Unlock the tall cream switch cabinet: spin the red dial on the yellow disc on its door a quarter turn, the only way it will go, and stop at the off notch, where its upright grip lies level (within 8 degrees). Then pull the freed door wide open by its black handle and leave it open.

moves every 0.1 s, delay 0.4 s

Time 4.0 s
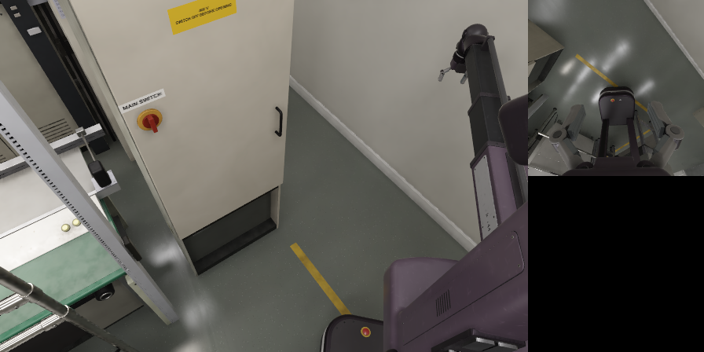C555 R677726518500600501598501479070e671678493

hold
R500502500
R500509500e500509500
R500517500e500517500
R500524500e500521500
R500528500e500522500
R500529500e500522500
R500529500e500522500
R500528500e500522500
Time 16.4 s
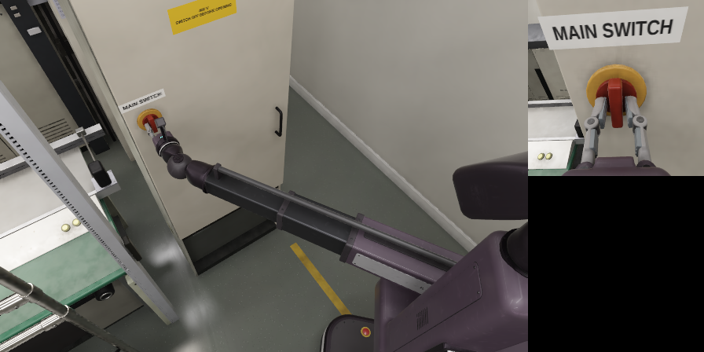C555 R411701438445501583583501555020e460700386

hold
hold
R500500500501500498500
R500500500502500497500
R500500500502500496500
R500500500503500495500
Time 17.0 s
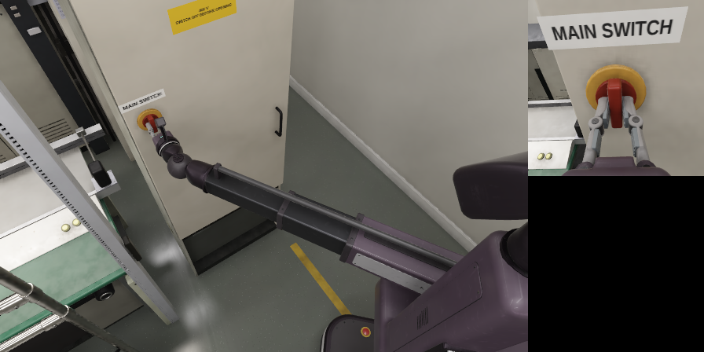C555 R411701438445501583583501555014e460700386

R500500500503500494500
R500500500503500494500
R500500500500500500500
hold
hold
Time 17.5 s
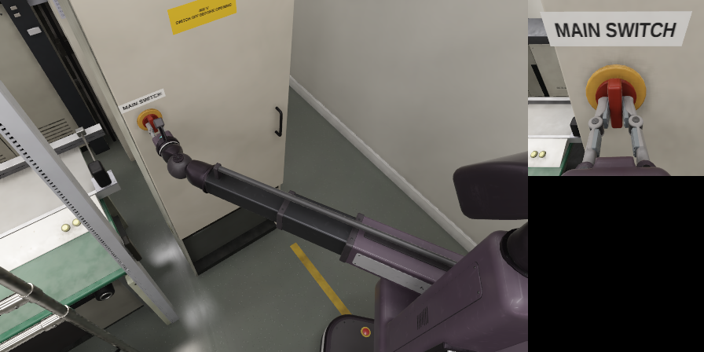C555 R411701438445501583583494555014e460700386

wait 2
R500500500501500498500
R500500500502500496500
R500500500503500495500
R500500500503500495500
R500500500503500495500
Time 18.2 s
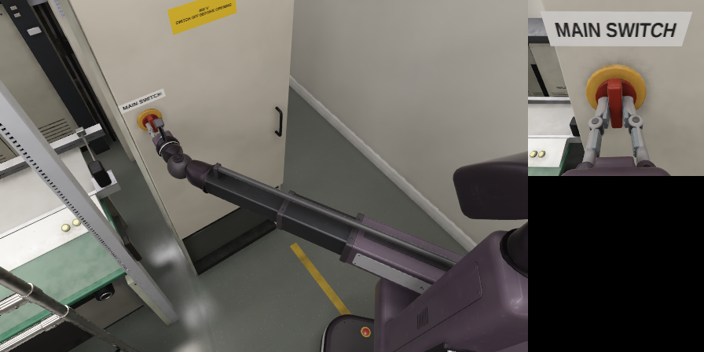C555 R411701438445501583583495555014e460700386

R500500500503500495500
R500500500503500495500
R500500500503500495500
R500500500504500495500
R500500500504500494500
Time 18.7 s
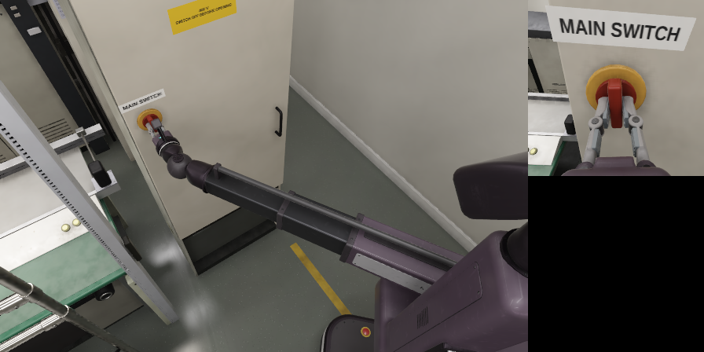C555 R411701438445501583583487555014e460700386

R500500500504500494500
R500500500504500494500
R500500500504500494500
R500500500504500493500
R500500500505500493500
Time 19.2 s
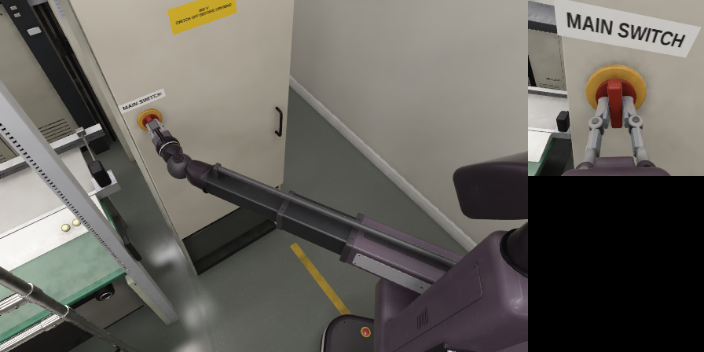C555 R411701438445501583581476554014e460700386

R500500500504499493500
hold
R500500500501500498500
hold
hold
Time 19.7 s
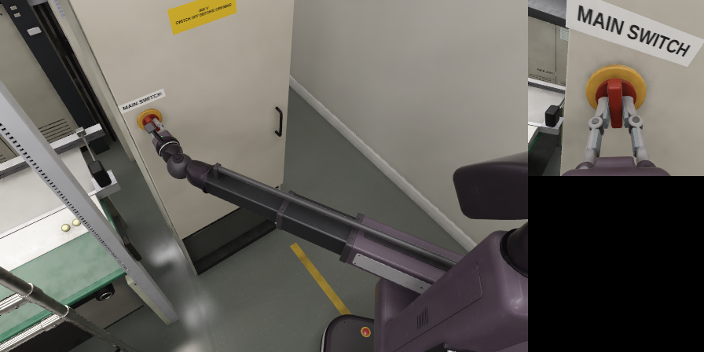C555 R411701438445501583578464552014e460700386

R500500500502500497500
R500500500504500493500
R500500500507500489500
R500500500509499487500
R500500500510499485500
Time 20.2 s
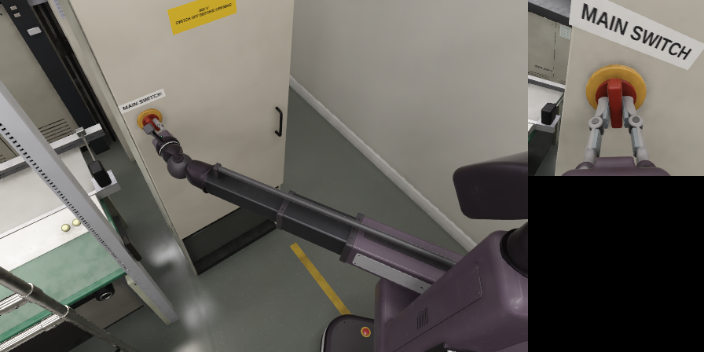C555 R411701438445501583576460551014e460700386

R500500500511500484500
R500500500511500483500
R500500500511500483500
R500500500511500483500
R499500500511499483500
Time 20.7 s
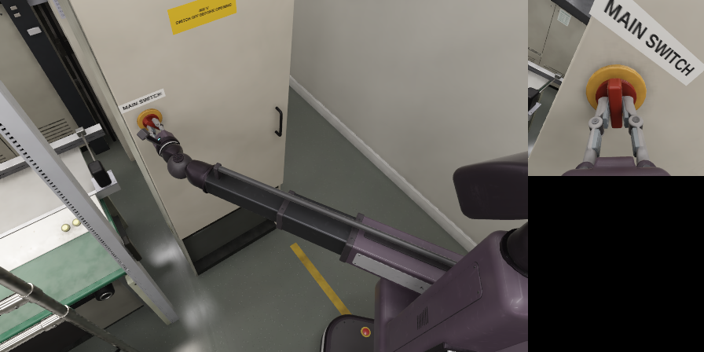C555 R411701438445501583563435543014e460700386

R499500500511499483500
R499500499511499484500
R499500499510499485500
R499500499509499486500
R499500499509499487500
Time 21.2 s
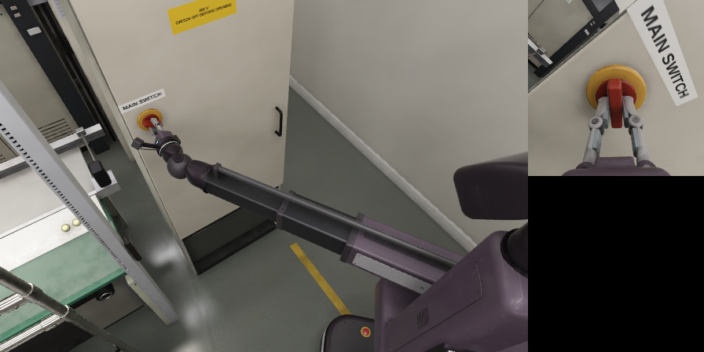C555 R411701438445501583538412527014e460700386

R499500500508499488500
R499500500506499491500
R499501500504499493500
R499501500503499494500
R500501500503499495500
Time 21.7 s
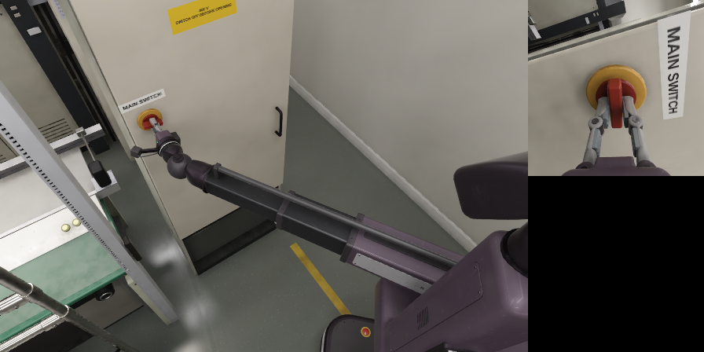C555 R411701438445501584511401509014e460700386

R500501500502500497500
R500501499501500498500
R500501499501500498500
hold
hold
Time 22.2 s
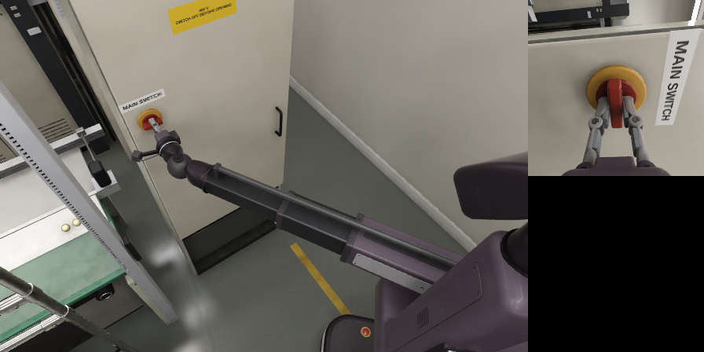C555 R411701438445502584501400502014e460700386

R500500500500500500500
hold
hold
hold
R500500500500500500521
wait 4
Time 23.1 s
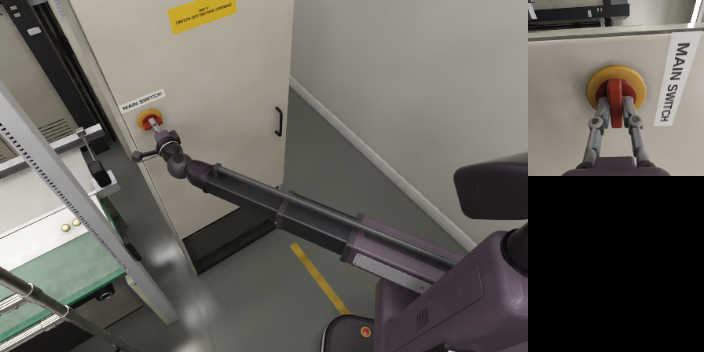C555 R411701438445502584500400502015e460700386

hold
hold
R501500498
R503500495
R506500491
R508500487
